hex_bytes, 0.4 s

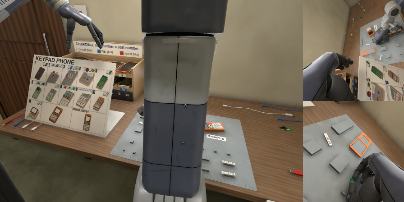R 64 474 550, -1 100 0, 9 0 100, 2, tips 18 33 106, 18 58 108, 7 43 68, -9 40 61, -20 39 54. L -253 142 675, 0 100 0, -99 0 -14, 96, tips 15 12 123, 21 -106 124, 4 -106 125, -13 -107 122, -28 -104 102. Base. Camera 1294, 0 49 87, 100 -1 0

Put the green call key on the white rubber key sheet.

7FF7E675C80580081DFFD80080080080080080080080D7E980680A7EF7F980D7F0800800800800800800000800800800800800800800800800800800800800800800800800800
